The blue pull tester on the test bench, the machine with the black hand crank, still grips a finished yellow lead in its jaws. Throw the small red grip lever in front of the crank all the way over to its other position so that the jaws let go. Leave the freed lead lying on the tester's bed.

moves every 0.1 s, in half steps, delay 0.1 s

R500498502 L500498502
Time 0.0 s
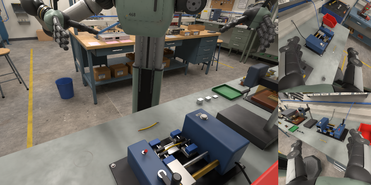C531 R447530399584538461457505410126t500425645i523574647m500574647r477574647e376540490 L593525396444552436419481555126t500576645i523426647m500426647r477426647e598425436

Rt500507503i500496502m500496502r500496502
Rt500532510i500481507m500481507r500481507
Rt500566508i500458510m500458510r500458510 L502500504
Rt500592493i500447507m500447507r500447507
Rt500592475i500451502m500451502r500451502
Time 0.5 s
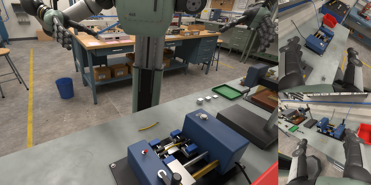C531 R446530399584538462457505410069t500461655i523548655m500548655r477548655e376540490 L593525396444552436419481555126t500576645i523426647m500426647r477426647e598425436

Rt500564473i500470499m500470499r500470499
Rt500530484i500494500m500494500r500494500
Rt500513492i500497499m500493499r500497499
Rt500507495i500495491m500472488r500495491
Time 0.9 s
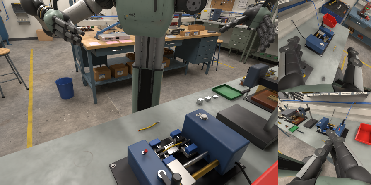C531 R446530399584538461457505410000t500519644i523514656m500530658r477514656e376540490 L594525396444552436419481555126t500576645i523426647m500426647r477426647e598425436

Rt500493501i500492474m500476472r500492474
Rt500486501i500499458m500478456r500499458
Rt500482502i500506463m500484459r500506463
Rt500484503m500482466
